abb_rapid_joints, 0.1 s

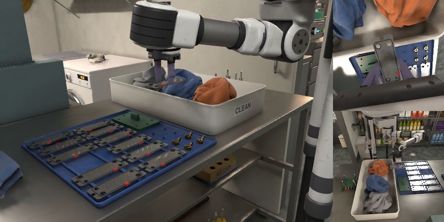R joints -53 98 81 126 79 93 37, 615 -72 175, 0 1 -100, -94 35 0, 49. Torso joints 661. Base. Camera 205 821 403, 39 -86 -33, -91 -40 -3
MoveAbsJ [-52.8,97.8,81.2,126.2,78.9,92.9,36.5], vmax, fine, tool0;
g_MoveTo 48.9;
Set_torso [661.1];
Set_base [0.0,0.0,0.0];

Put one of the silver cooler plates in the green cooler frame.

MoveAbsJ [-43.2,100.1,80.3,125.4,76.2,92.1,27.0], vmax, fine, tool0;
g_MoveTo 37.7;
Set_base [-0.1,0.0,0.0];
